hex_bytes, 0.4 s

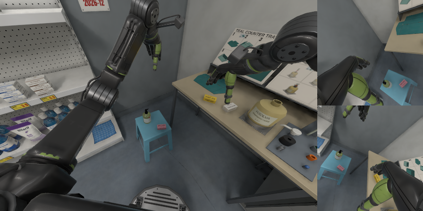R 227 249 327, 0 100 0, -20 0 98, 96, tips 15 -12 123, 21 106 124, 4 106 125, -13 107 122, -28 104 102. L -9 218 509, 0 100 0, -14 0 -99, 96, tips 15 12 123, 21 -106 124, 4 -106 125, -13 -107 122, -28 -104 102. Base. Head 8 45. Camera 1341, 0 71 71, 100 0 0

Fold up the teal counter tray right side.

8098017FE8008008000008008008008008008008008008008008008008008008007F78038008008008000008008008008008008008008008008008008008008008009DA780770800800
